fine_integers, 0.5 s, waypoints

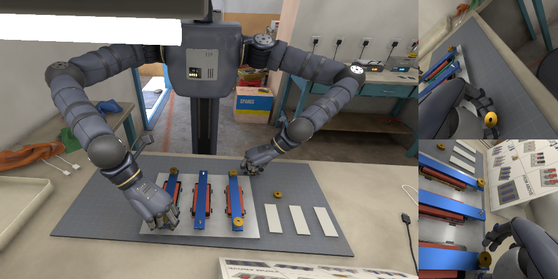R 618 -68 63, 0 0 -100, 42 91 0, 38, tips 15 20 124, 24 73 125, 6 73 125, -10 40 66, -22 39 59. L 393 205 24, 0 -1 -100, 0 100 -1, 18, tips 14 -28 125, 23 -61 126, 6 -61 126, -11 -43 56, -22 -42 51. Base. Camera 899 58 533, -80 -2 -60, -4 100 2
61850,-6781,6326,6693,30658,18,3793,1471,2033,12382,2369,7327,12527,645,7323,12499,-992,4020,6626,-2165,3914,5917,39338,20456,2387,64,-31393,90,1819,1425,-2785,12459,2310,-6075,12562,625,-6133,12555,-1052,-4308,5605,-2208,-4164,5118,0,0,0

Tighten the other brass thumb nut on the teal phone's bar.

61857,-6772,6219,7308,30521,9,2532,1483,2615,12382,2370,6447,12531,643,6623,12501,-993,4021,6640,-2150,3904,5847,39340,20441,2361,63,-31393,89,280,1522,-4289,12057,2210,-5375,12362,609,-5557,12340,-1028,-4297,5579,-2152,-4116,5153,-2,0,4
